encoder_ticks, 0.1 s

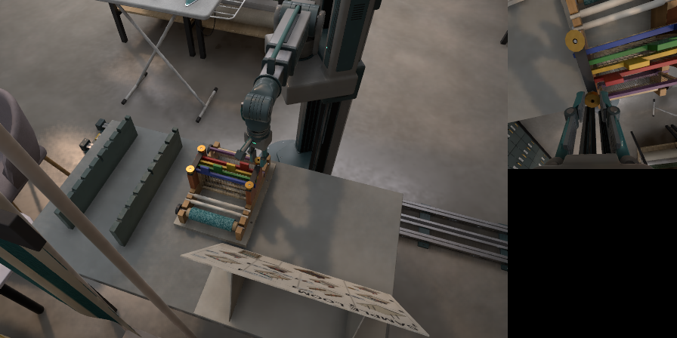R joints -61 98 58 58 0 -98 -165, 326 499 193, 0 0 -100, 72 -69 0, 24. Torso joints 704. Base. Camera 491 1188 1109, -13 -58 -81, -97 22 -1
1354,3158,58,58,2050,934,170,24,704,0,0,2048

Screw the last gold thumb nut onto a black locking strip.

1353,3152,58,58,2049,942,170,0,704,0,0,2048
